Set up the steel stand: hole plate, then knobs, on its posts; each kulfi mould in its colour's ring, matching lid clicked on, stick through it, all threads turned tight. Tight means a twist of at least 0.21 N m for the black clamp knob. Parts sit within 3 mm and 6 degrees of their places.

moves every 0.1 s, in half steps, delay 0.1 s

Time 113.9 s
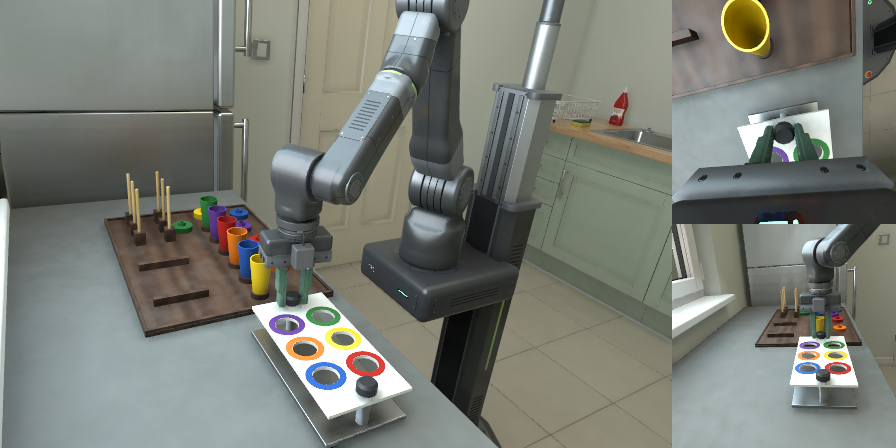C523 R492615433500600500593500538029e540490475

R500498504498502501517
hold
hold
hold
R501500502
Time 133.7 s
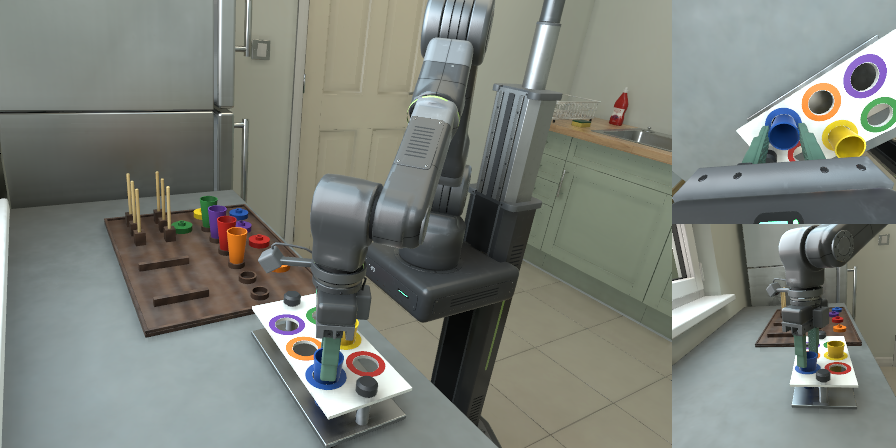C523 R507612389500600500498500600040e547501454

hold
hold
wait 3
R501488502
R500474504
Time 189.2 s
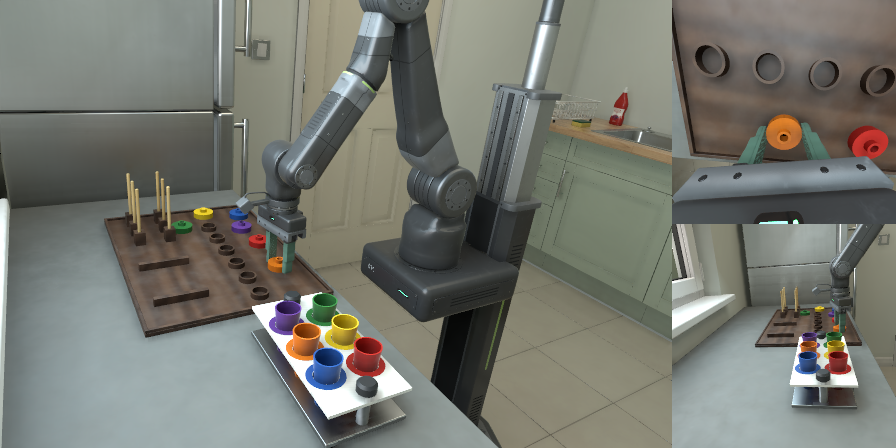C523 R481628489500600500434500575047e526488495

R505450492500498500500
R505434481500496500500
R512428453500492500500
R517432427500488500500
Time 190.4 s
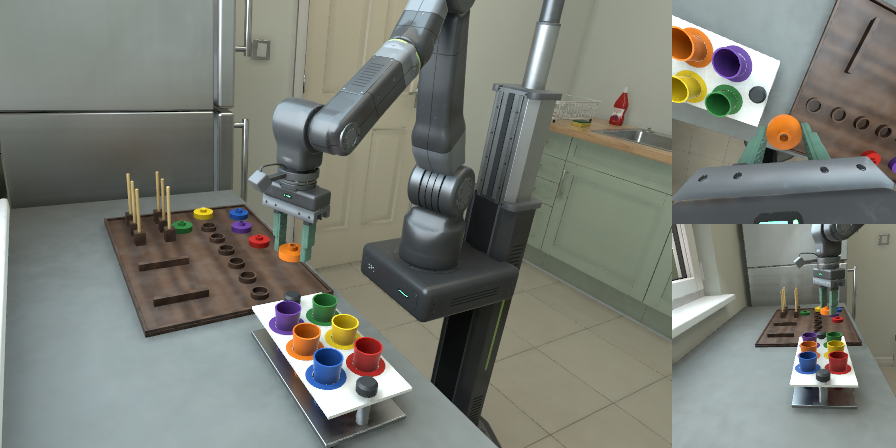C523 R491599443499600500415499553047e547483488

R522474396499482498500
R523474395499482498500
R524476400498482501500
R521484406498484501500
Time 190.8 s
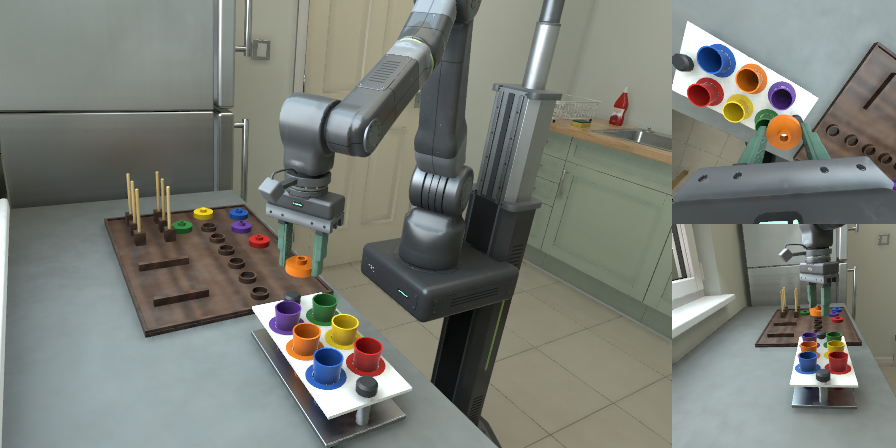C523 R496593419500600501409500541047e547487478

R517496423499486498500
R513508441499488498500
R508514467
R504514488498498501500
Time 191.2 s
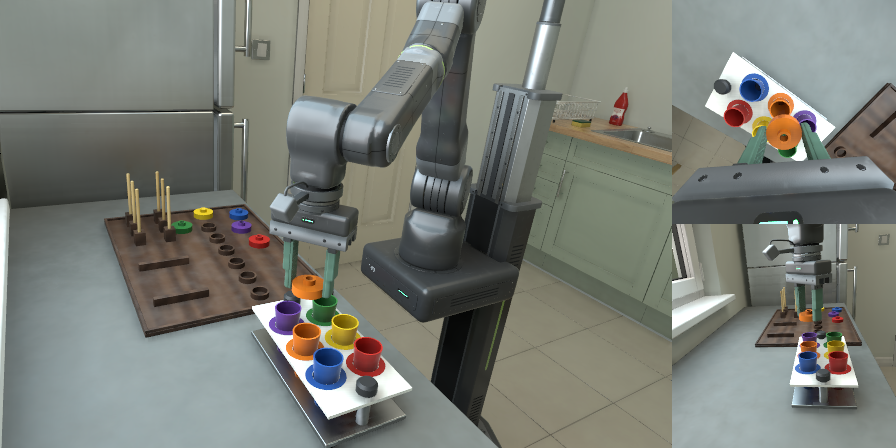C523 R499593404500600501405500532047e546491469

R500508500
hold
hold
hold
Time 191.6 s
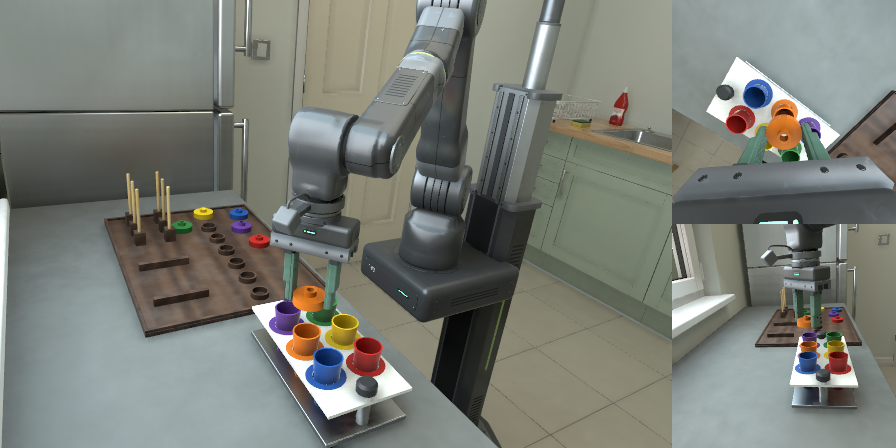C523 R499595403500600500405500532047e546491469

hold
hold
R500498504
hold
R500498504
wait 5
R502510503
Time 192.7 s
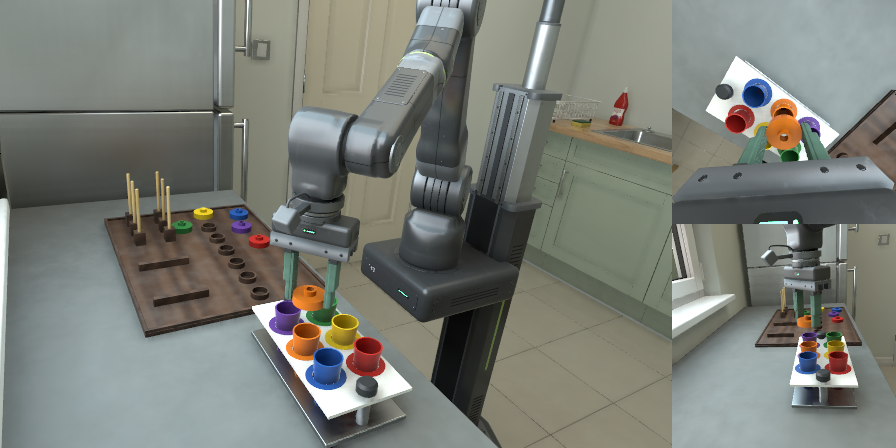C523 R499595403500600500405500532047e546491469

R502526503
R501542502
R501550502
R501546502
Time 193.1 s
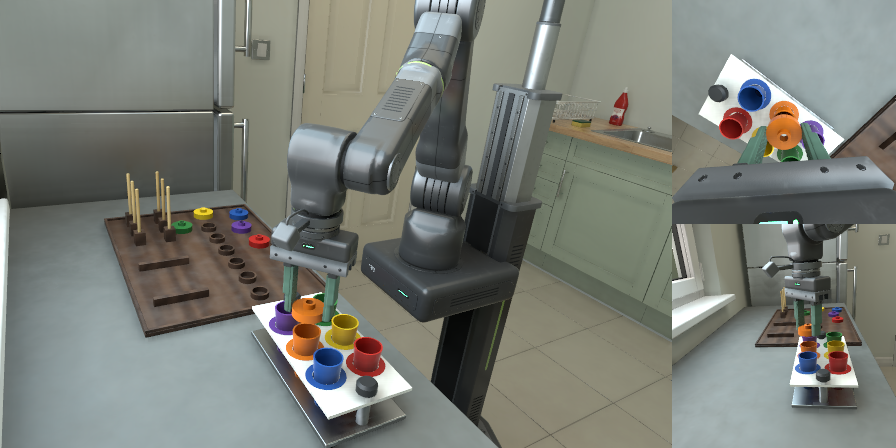C523 R499604403500600500405500532047e545493465

R501534502
R502522503
R502514503
R499508503
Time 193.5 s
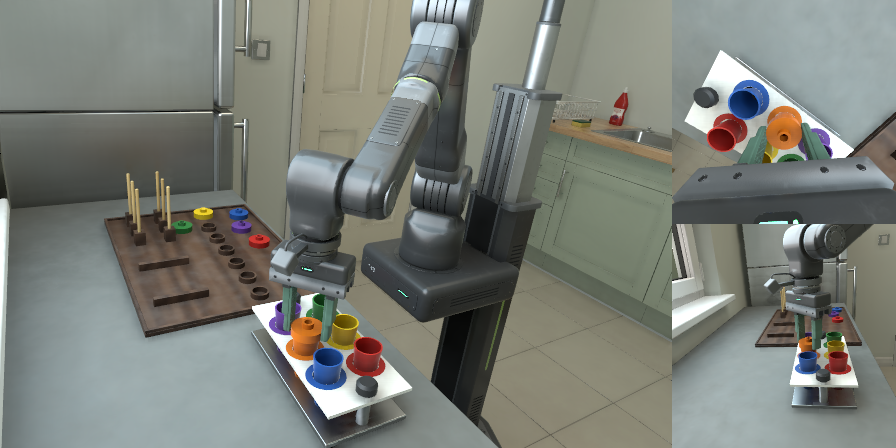C523 R499610403500600500405500532047e544495463

R499506503
R499506503
R502506503
hold
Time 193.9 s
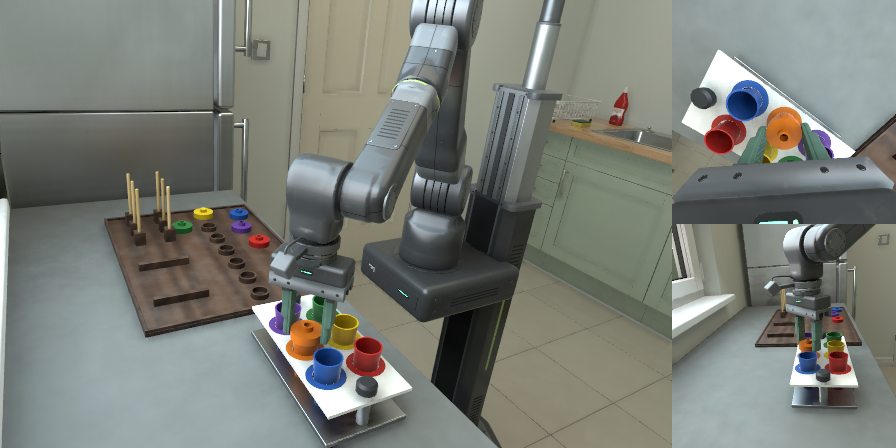C523 R499610403500600500405500532047e543496462

hold
R501502502500500500515
R501500502
hold
hold
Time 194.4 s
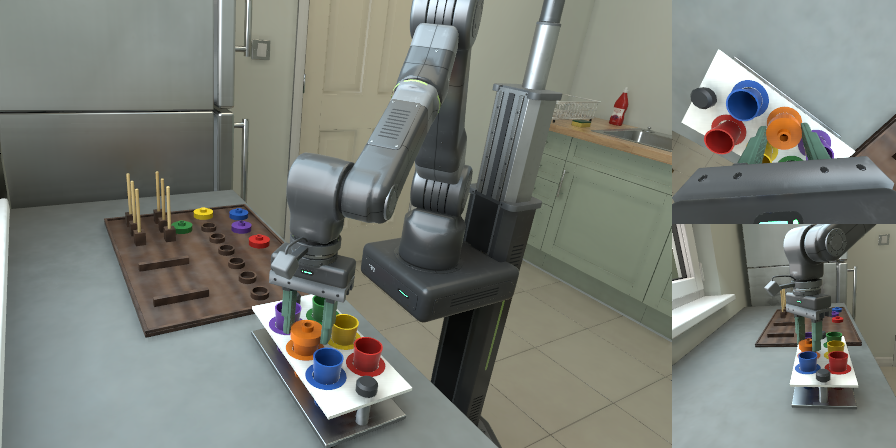C523 R499610403500600500405500532062e544496462

hold
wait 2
R500486504
R500470507
R495448519500502500500
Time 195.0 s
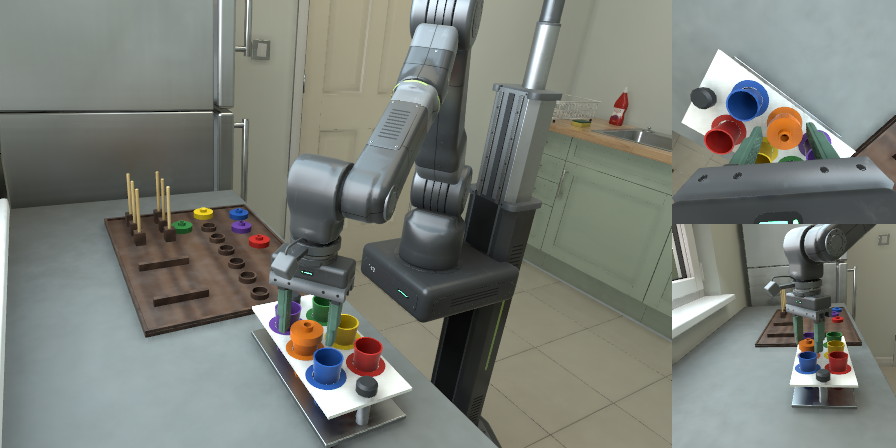C523 R499609403500600500405500532062e544494464

R490436538500506500500
R482436564500510500500
R476448589500512500500
R471468604500516500500
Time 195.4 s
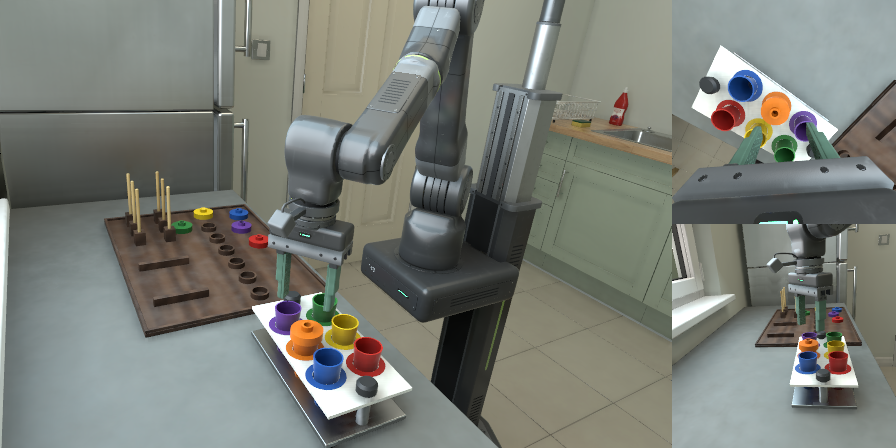C523 R496596413500600500407500537062e546487477

R470484609500518500500
R471498611502516499500
R470506609502516499500
R470512609500516500500
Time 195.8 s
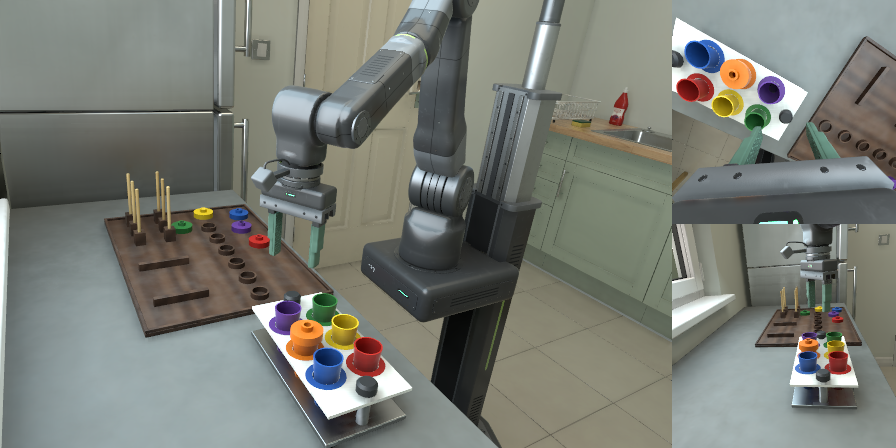C523 R490594436500600500412500548062e546483489

R470514609501518502500
R470518609501518502500
R469520607503516501500
R470522609502516499500
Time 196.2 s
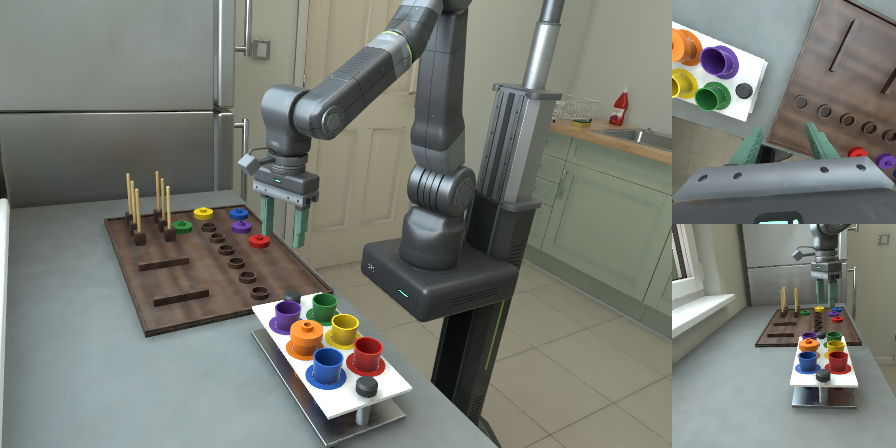C523 R482598463500600500420500560062e545481498

R469522607500516500500
R470522606501516502500
R470522606501516502500
R469522607503516501500
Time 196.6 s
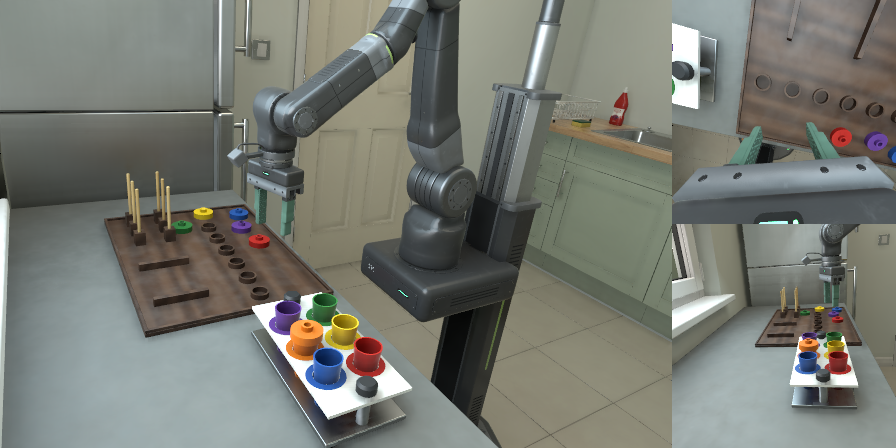C523 R477602483500600499427501568062e541481504

R469524607503518501500
R470528602503516501500
R473530595501514502500
R478532576501512502500
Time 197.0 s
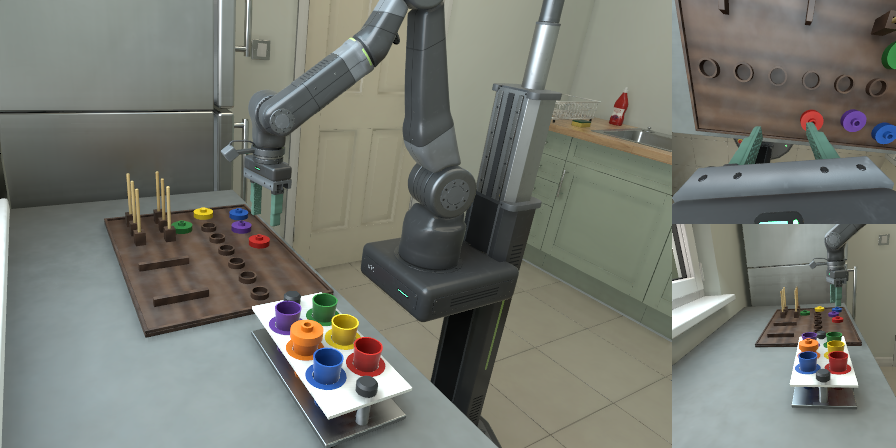C523 R470608505500600500436501577062e533483509

R485534553502508499500
R491530528502504499500
R497522514501502502500
R500512504
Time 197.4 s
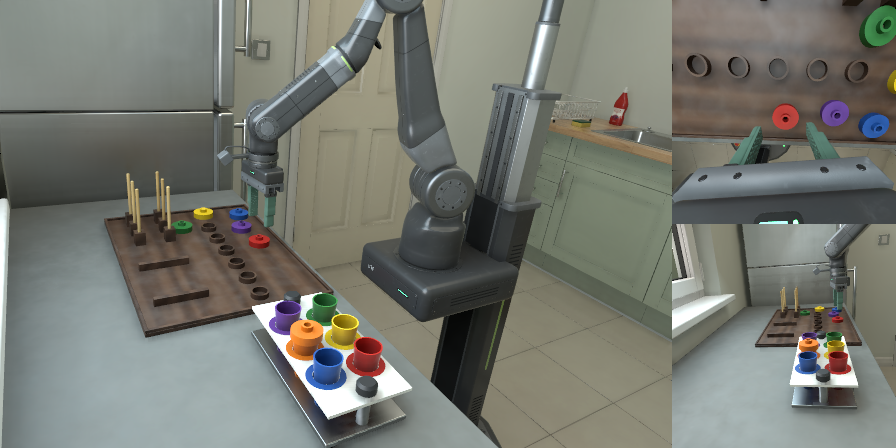C523 R467615515501600500440501580062e526485511

hold
hold
R502498499
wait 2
R501498497
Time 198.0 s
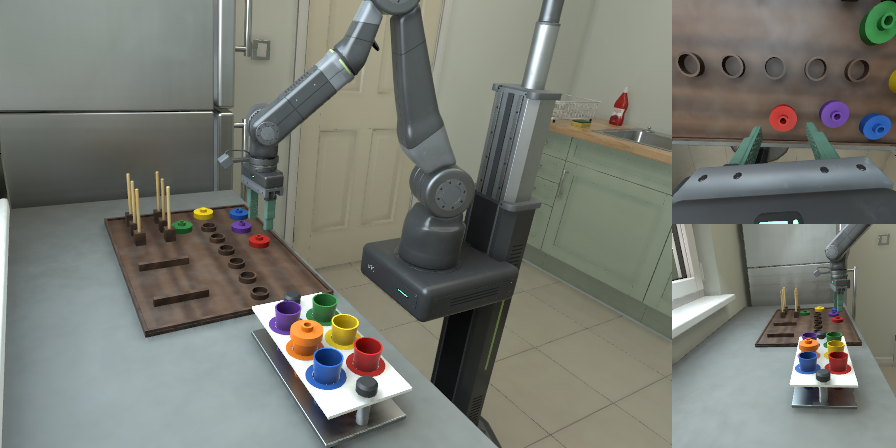C523 R467616516500600500440500580062e526485511

R502500496
hold
hold
R502498499
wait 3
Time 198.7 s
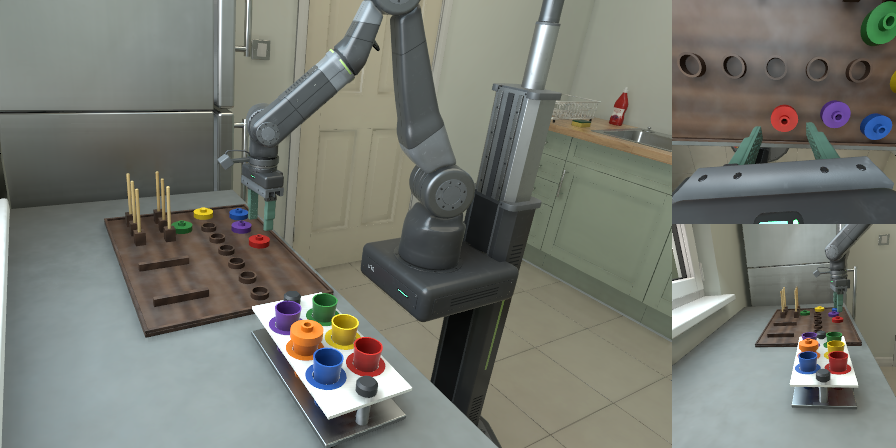C523 R467616515500600500440500580062e526485510

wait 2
R500508500
R500520500
R500534500
R503542501
R502540499
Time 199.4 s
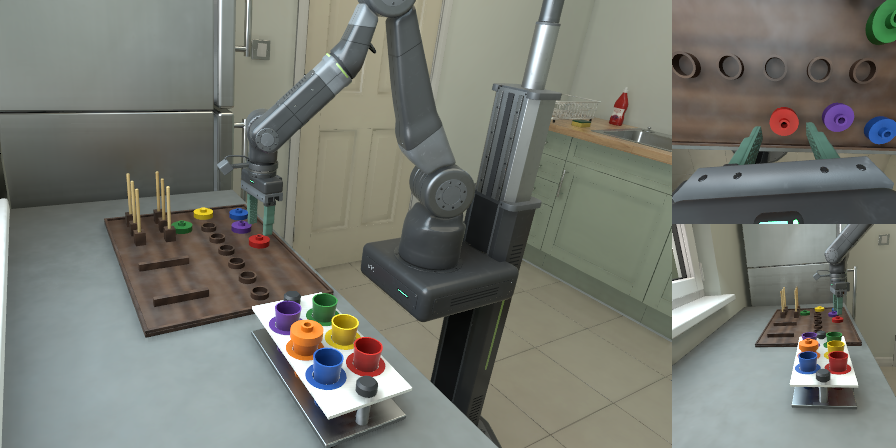C523 R467621515500600500440500580062e520488509

R502532499
R502522499
R503514501
hold
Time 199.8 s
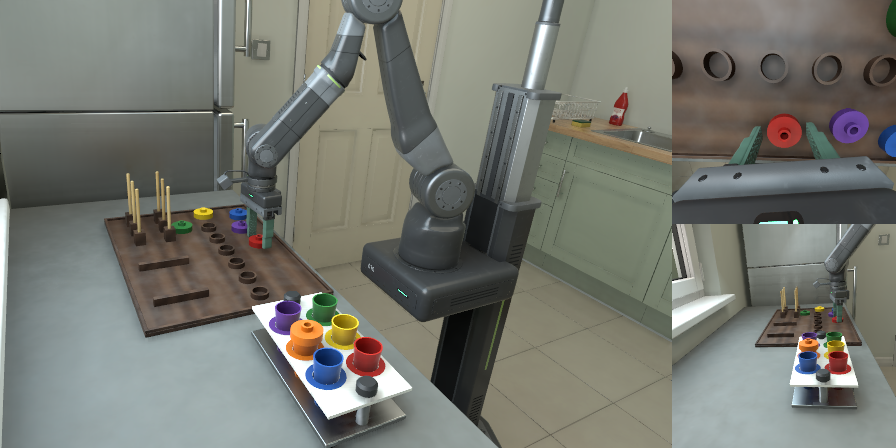C523 R467628515500600500440500580062e515491508

hold
R500498500500500500460
R500500500500500500460
R503500501500500500460
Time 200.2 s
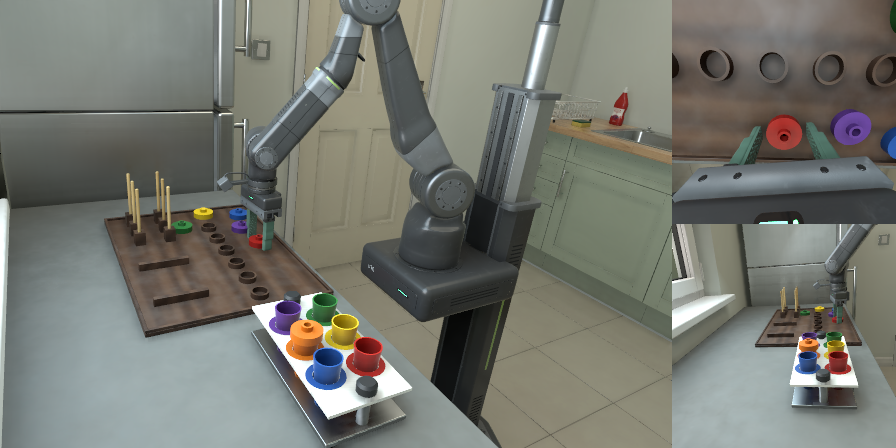C523 R467628515500600500440500580062e515491508

hold
R503498501500500500460
R502498499500500500490
R502498499500500500490
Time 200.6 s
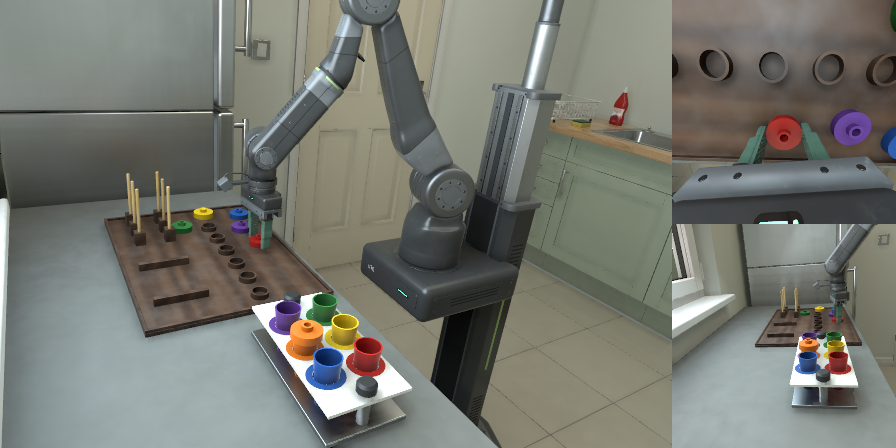C523 R467628515500600500440500580047e515491508

R502498499500500500490
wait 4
R501488502
R502476499
R506454494
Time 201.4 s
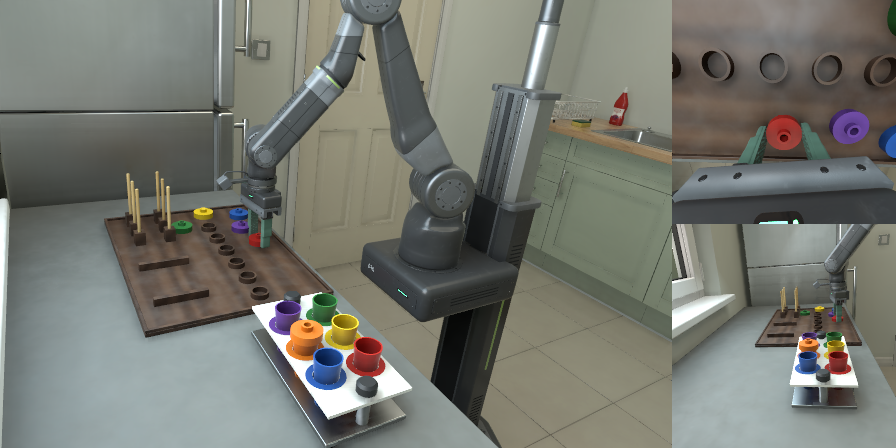C523 R467625515500600500440500580047e517490509

R510436485500498500500
R520430460500494500500
R533438434500490500500
R541450417500488500500
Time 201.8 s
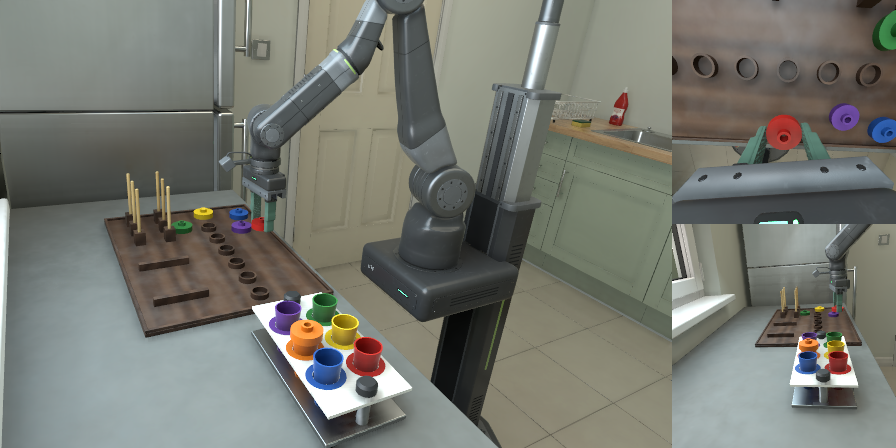C523 R471612507500600500437500578047e531483508

R544462411500486500500
R546472405499486498500
R545476403499486498500
R546480405499486498500
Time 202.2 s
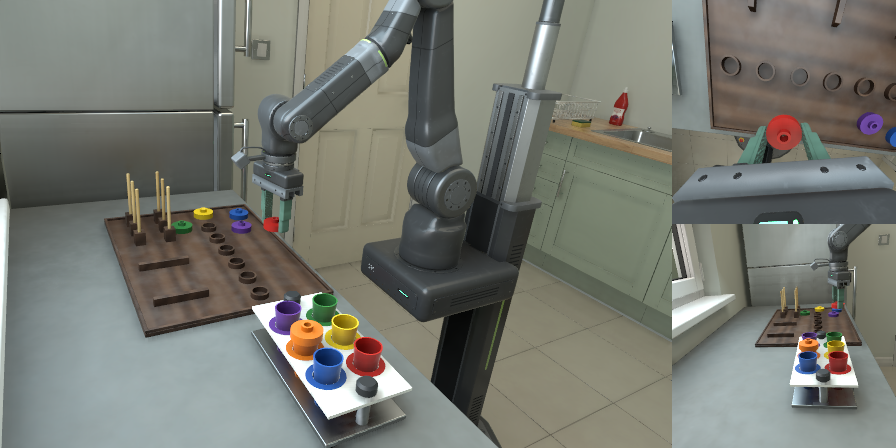C523 R480605487500600501429499571047e542480504

R546482405497486499500
R545484403497486499500
R545482403498486501500
R546482402500486500500
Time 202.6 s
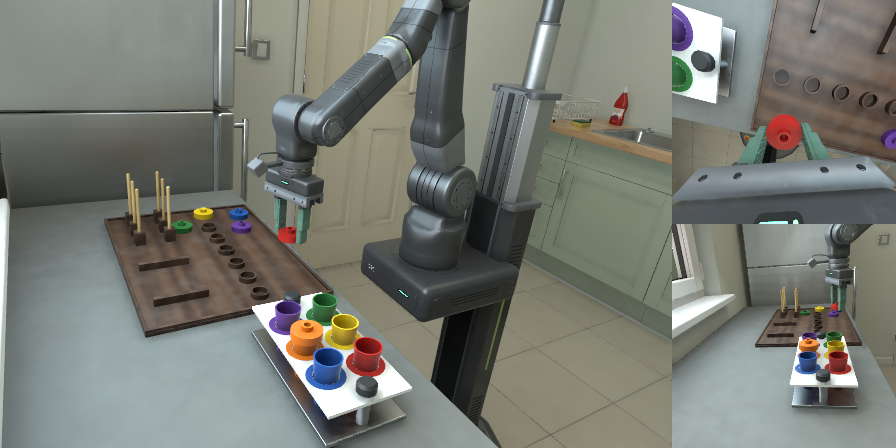C523 R490601466499600500422499563047e549480500

R546482402499484498500
R545482403499484498500
R545482403497486499500
R545484403497486499500
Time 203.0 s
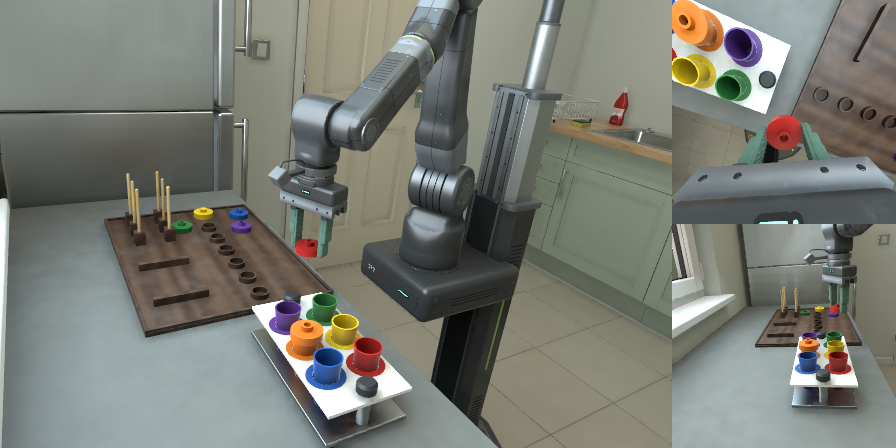C523 R499597445500600500416499554047e552480494

R545484403499486498500
R545482403499486498500
R545482403499486498500
R546482405500486500500
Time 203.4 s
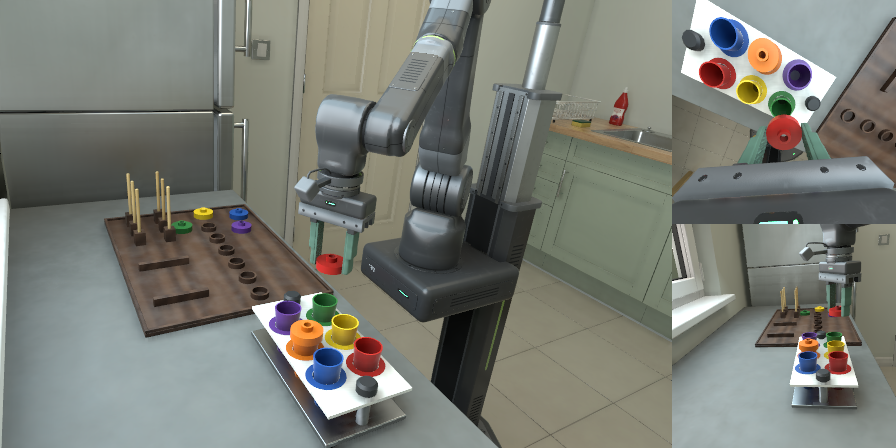C523 R509594424500600500411500545047e554482486

R544484406498486501500
R542488410497486499500
R540494418499488498500
R533504434499490498500
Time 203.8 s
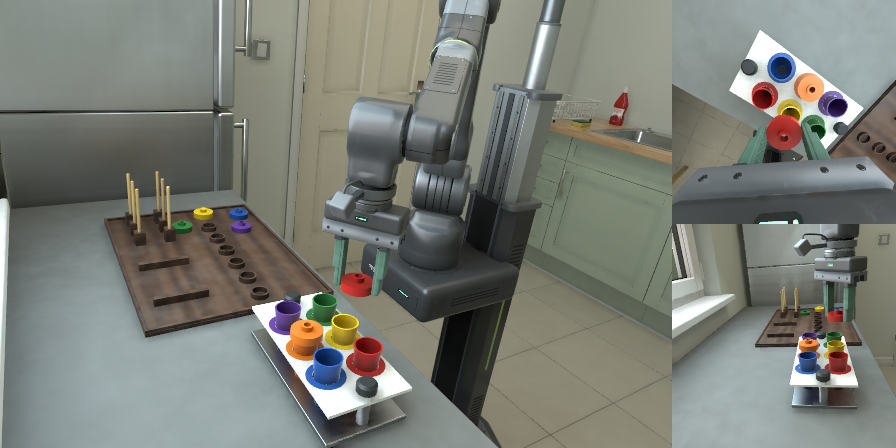C523 R518591404500600501407500536047e556486475

R524514451498492501500
R514518473
R506514490499498498500
R502508499
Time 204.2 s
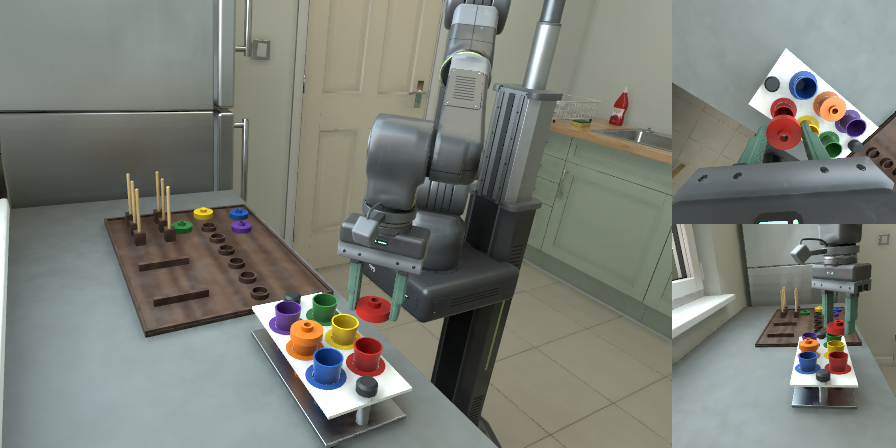C523 R522595397500600500405500532047e556489469

hold
hold
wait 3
R499498505
hold
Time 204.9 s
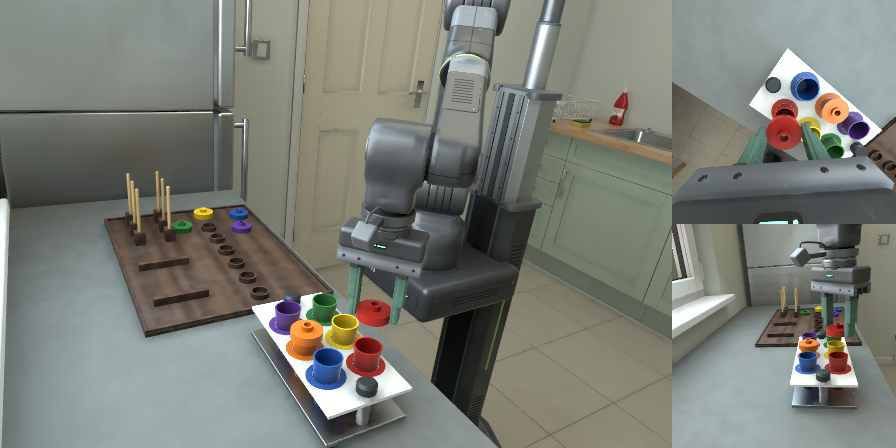C523 R522595397500600500405500532047e556489469

hold
hold
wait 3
R500510504
R500526504
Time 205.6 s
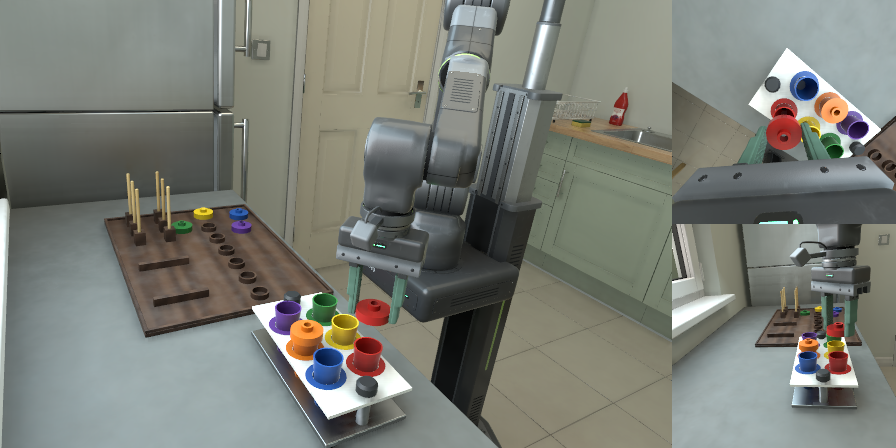C523 R522595397500600500405500532047e556489469

R501544502
R501550502
R499546503
R499532503
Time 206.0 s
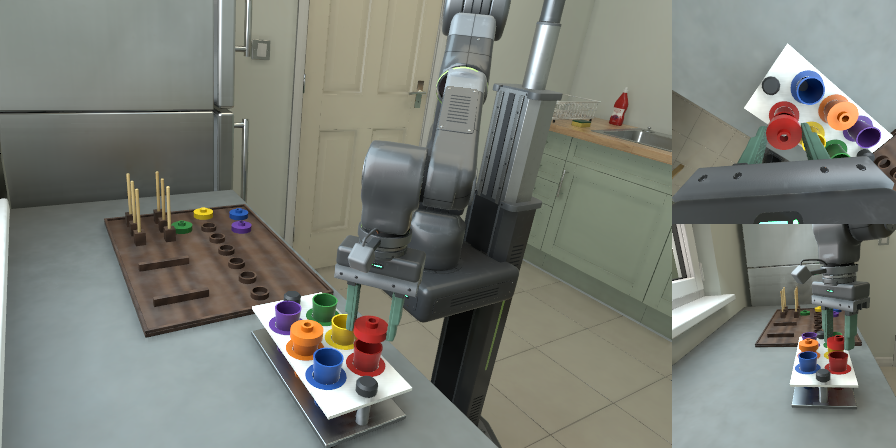C523 R522605397501600500405500532047e555492464

R499520503
R502514503
R502510503
R501508502
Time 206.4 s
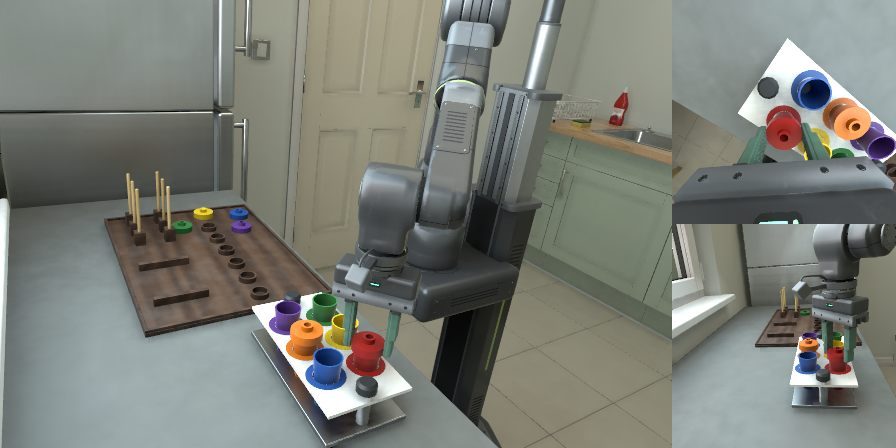C523 R522610397500600500405500532047e554494462

R499506503
R499506503
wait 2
R501502502500500500515
R502500503
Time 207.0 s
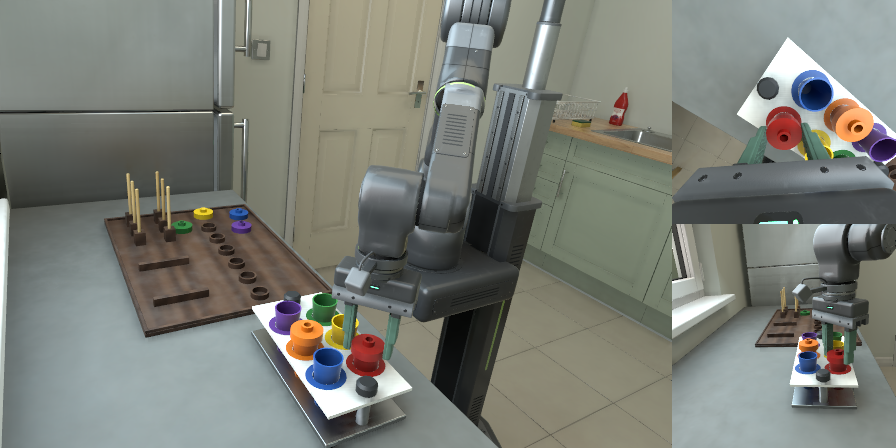C523 R522610397500600500405500532047e554494462

hold
R499500503
hold
R499496503
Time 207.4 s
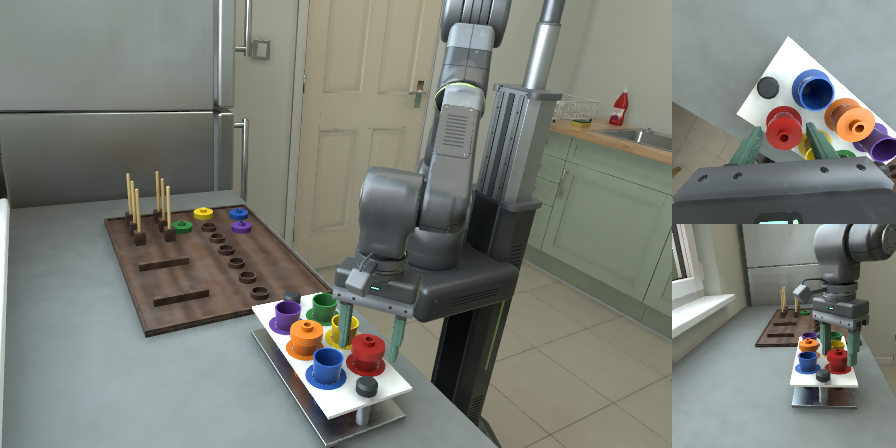C523 R522611397500600500405500532062e554494462

hold
hold
hold
R501486502
R499472505
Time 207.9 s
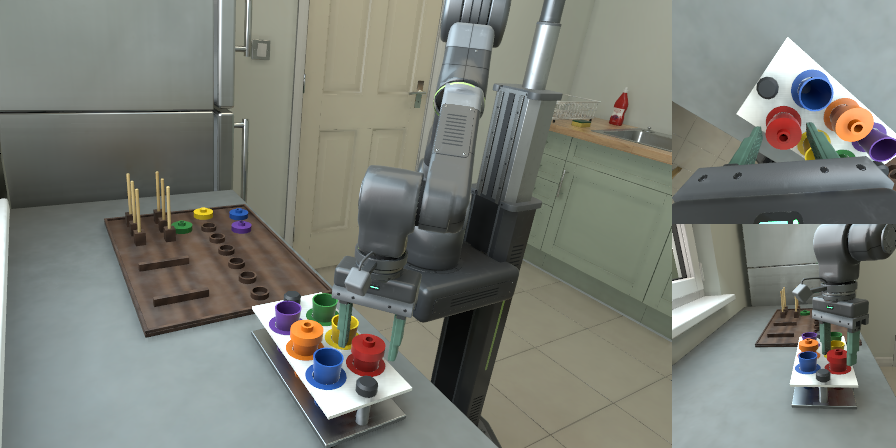C523 R522610397500600500405500532062e554493462

R492452519
R486436534500502500500
R474434558500504500500
R461444579500506500500
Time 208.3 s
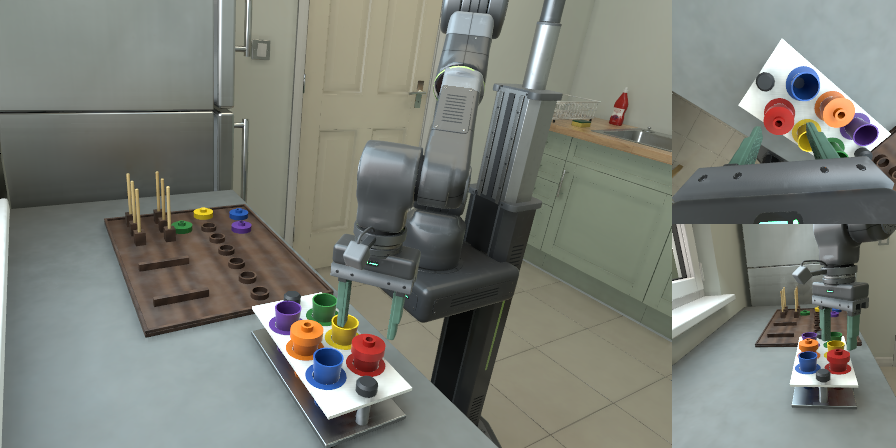C523 R518598404500600500406500533062e555488472

R453462593501508502500
R450478600501508502500
R451492601500508500500
R449498602500508500500
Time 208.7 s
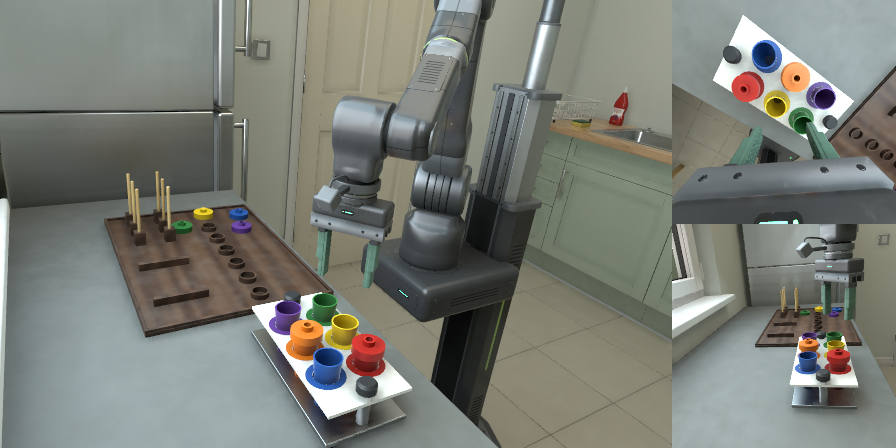C523 R509592422500600500407500538062e554482487

R449504602502506499500
R449510602503506501500
R449514602501508502500
R451516601501508502500
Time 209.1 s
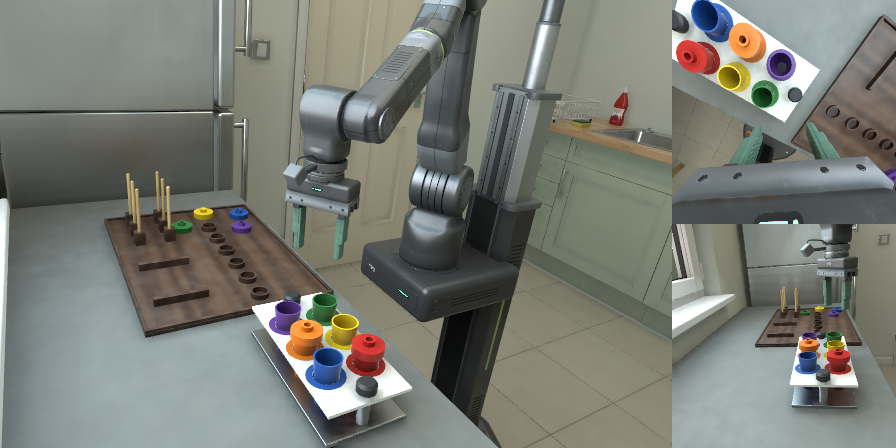C523 R498594444500600500410500543062e552480496

R451516601501508502500
R450518600501506502500
R450518600500506500500
R448518601502508499500
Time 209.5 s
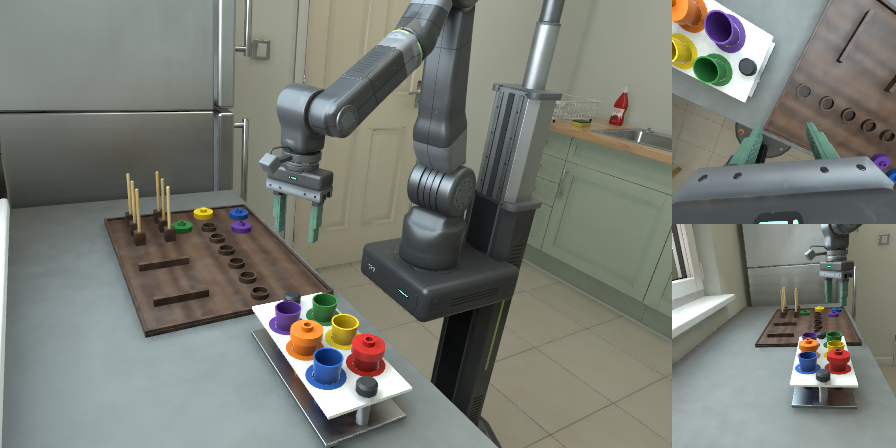C523 R488597465500600499412500547062e549479502

R448518601503508501500
R448518601501508502500
R450516600501508502500
R450518600503506501500
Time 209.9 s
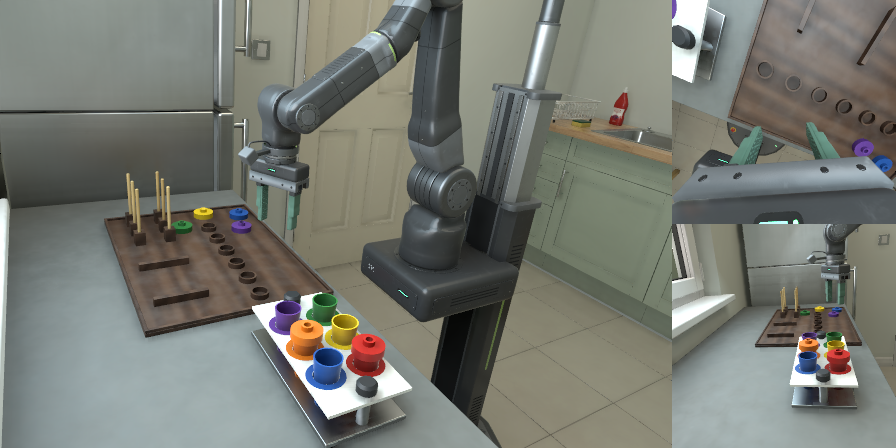C523 R477601487500600499415501553062e542480506

R448518601503506501500
R448518601501508502500
R448518601501508502500
R450518600503506501500
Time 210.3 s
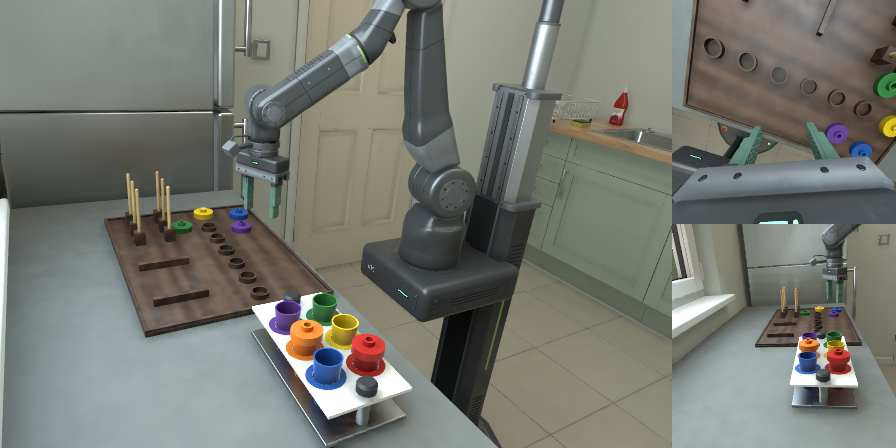C523 R466605509500600499418501557062e532483511

R452522594503506501500
R455526588501506502500
R463530571501506502500
R475532552
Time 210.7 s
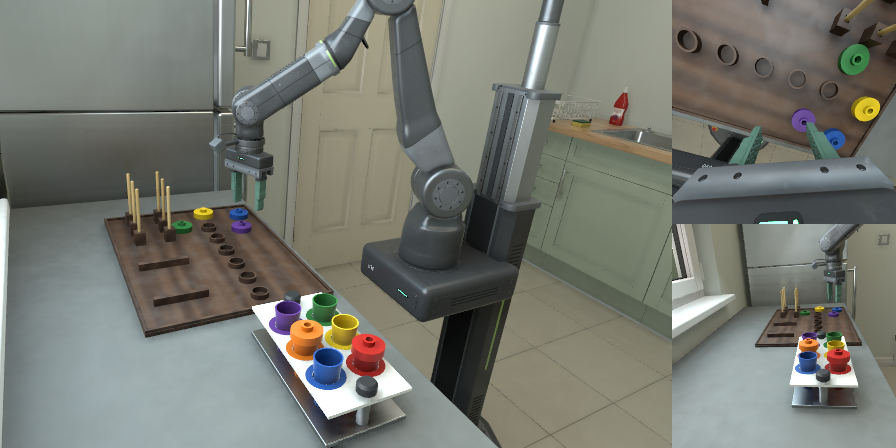C523 R456610529500600499421501561062e520488517

R484528528
R494520513500502500500
R499510503
hold
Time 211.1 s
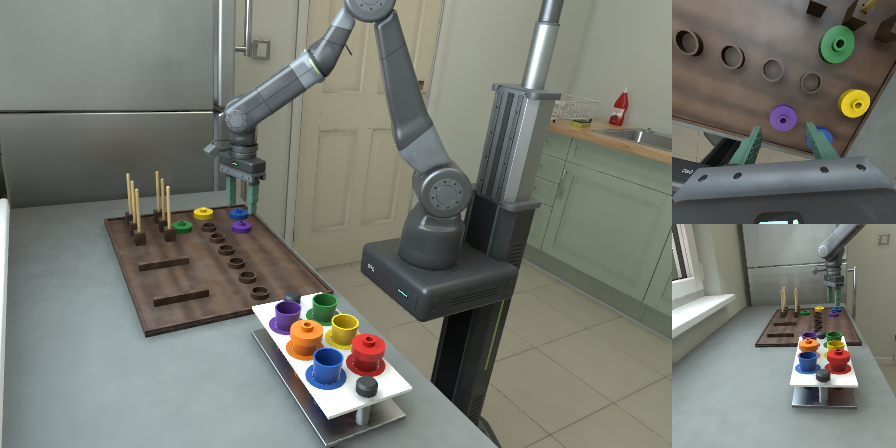C523 R453616534500600499422501562062e515490519

hold
hold
hold
R502498496
R504498495
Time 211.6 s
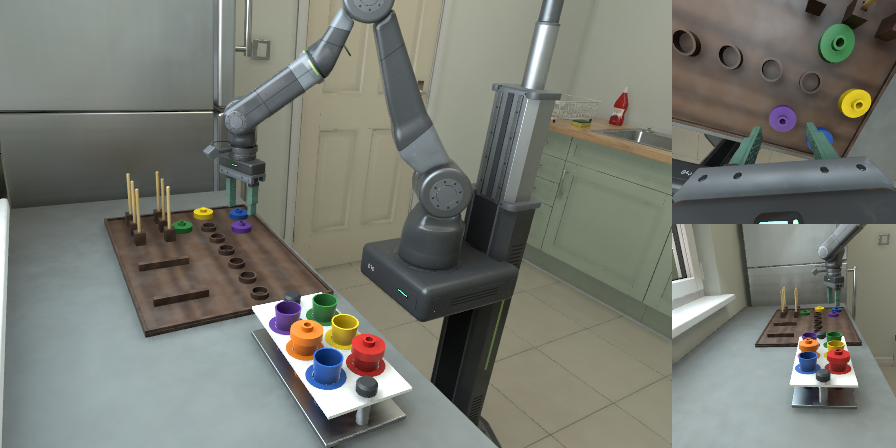C523 R453616534500600499422500562062e515490518

hold
hold
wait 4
R502508499
R502520499
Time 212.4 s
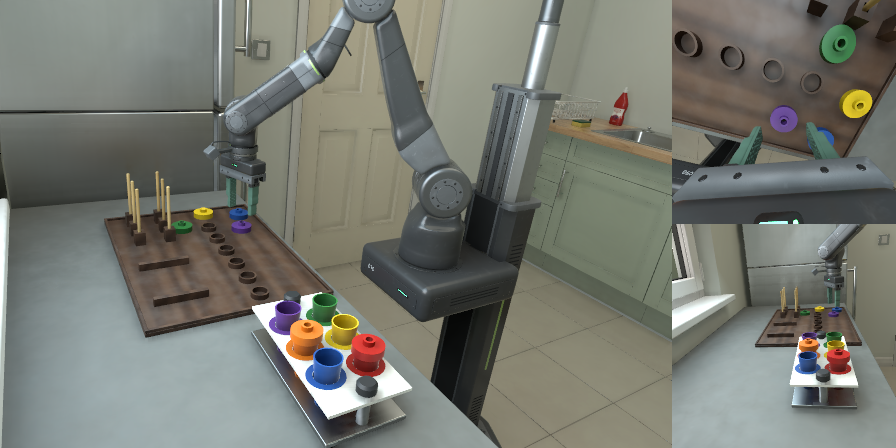C523 R453616534500600499422500562062e515490518

R502534499
R503542498
R503540498
R503534501
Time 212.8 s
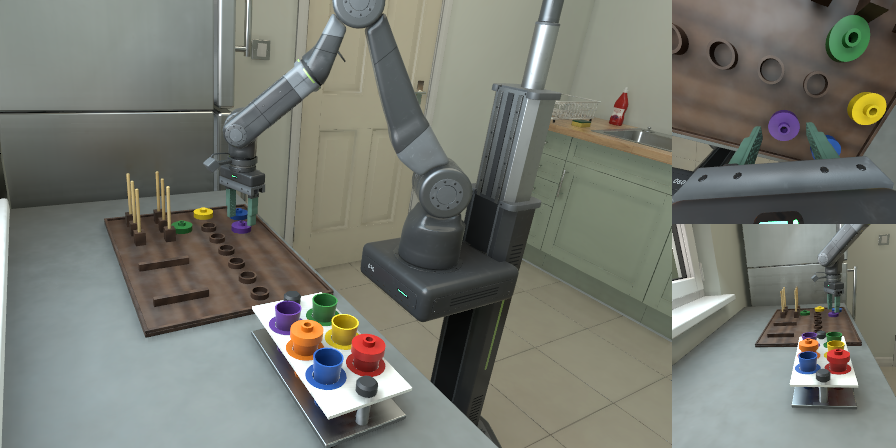C523 R453625533500600499422501562062e509494518

R503522501
R503512501
R502504499
hold
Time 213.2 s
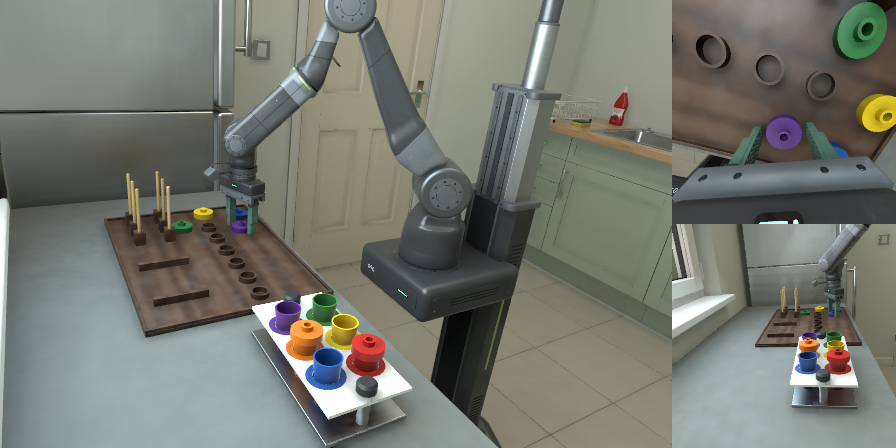C523 R453628534500600499422501562062e507496518

hold
R502498499501500502460
R502498499501500502460
R503498498500500500460
R504498500500500500460
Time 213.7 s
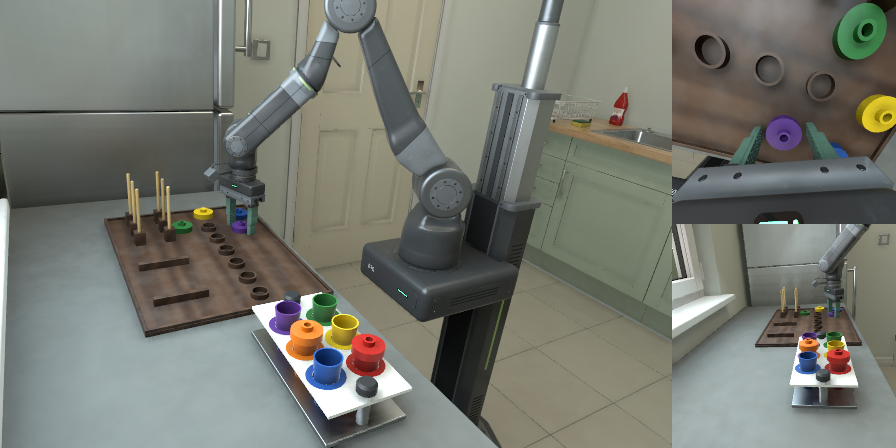C523 R453628533500600500422500562048e507495518

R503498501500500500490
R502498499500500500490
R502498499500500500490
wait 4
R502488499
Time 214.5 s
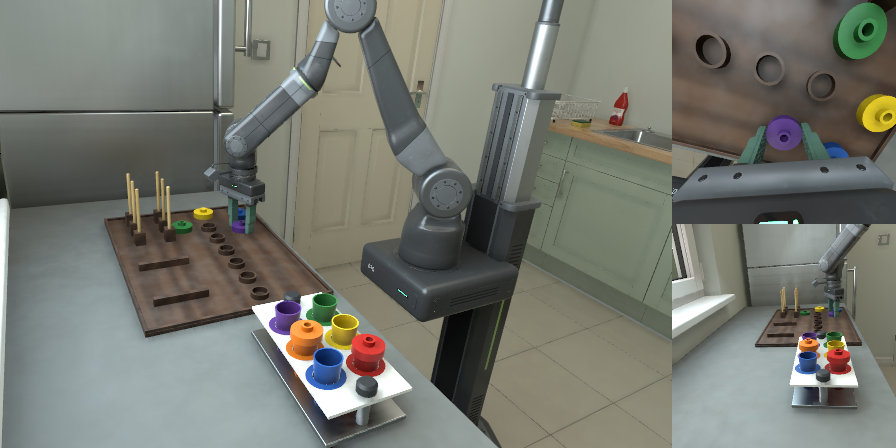C523 R453628533500600500422500562048e507495518

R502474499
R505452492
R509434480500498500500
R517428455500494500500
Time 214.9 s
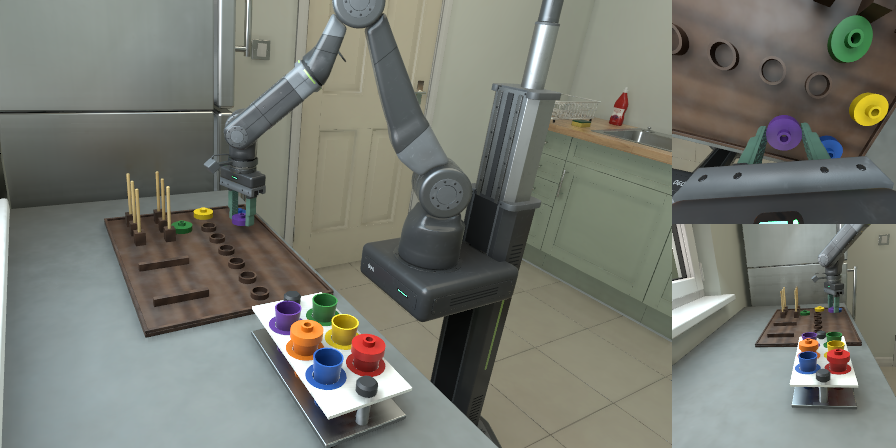C523 R454619532500600500421500562048e514491517

R527436428500492500500
R532450409500490500500
R535462402500490500500
R535470400499490498500
